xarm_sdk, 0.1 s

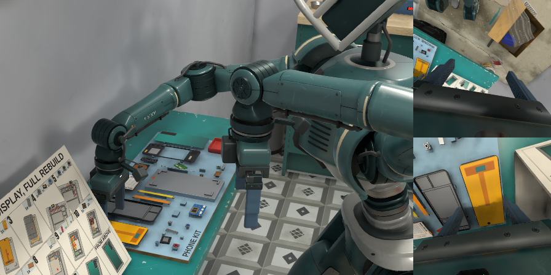R 559 -88 836, 0 0 -100, 35 94 0, 84. L 306 282 1098, 0 0 -100, 0 100 0, 110. Base. Camera 456 1147 1625, -8 -90 -43, -100 7 4
right.set_servo_cartesian([559.2, -87.9, 835.7, 179.9, -0.2, 159.7])
right.set_gripper_position(649)
left.set_servo_cartesian([306.5, 282.0, 1098.3, 180.0, 0.0, -180.0])
left.set_gripper_position(850)
base.move(0.0, 0.0, 0.0)

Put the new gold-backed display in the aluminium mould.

right.set_servo_cartesian([559.3, -86.0, 834.0, 179.8, -0.2, 159.7])
base.move(-0.1, 0.0, 0.0)
